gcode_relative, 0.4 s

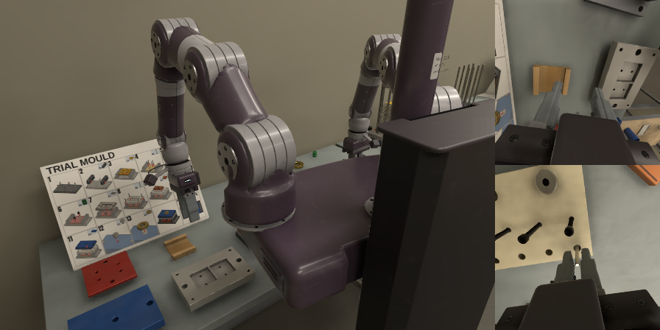R 481 -404 66, 0 0 -100, 17 -99 0, 14. L 394 248 122, -26 -4 -96, -95 -15 26, 45. Base. Camera -378 387 644, 83 -34 -44, -40 -91 -5

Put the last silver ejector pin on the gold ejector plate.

T1 G91 G1 X0.2 Y-0.4 Z0.1 A0.0 B0.0 C0.0 S6.4
